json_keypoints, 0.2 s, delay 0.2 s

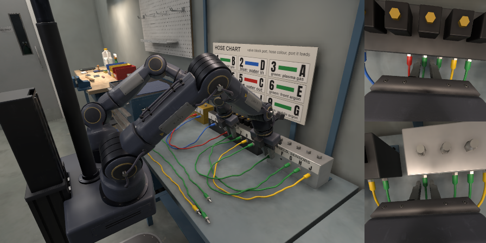R 632 -265 64, 34 0 -94, 0 -100 0, 22. L 635 -37 61, 34 0 -94, 1 -100 0, 22. Base. Camera -25 -769 575, 43 81 -41, 87 -49 -7
{"right": {"points": [591.5, -265.1, 176.4, 632.3, -243.7, 63.6, 632.4, -285.6, 63.5]}, "left": {"points": [595.0, -37.2, 173.8, 635.6, -57.9, 60.9, 635.3, -15.8, 60.9]}, "base": [0.0, 0.0, 0.000]}

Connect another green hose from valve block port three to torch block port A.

{"right": {"points": [564.0, -261.0, 208.8, 606.8, -244.0, 96.0, 602.8, -285.8, 96.0]}, "left": {"points": [566.6, -24.9, 213.9, 609.2, -41.4, 100.9, 605.1, 0.4, 101.1]}, "base": [0.1, 0.0, 0.000]}
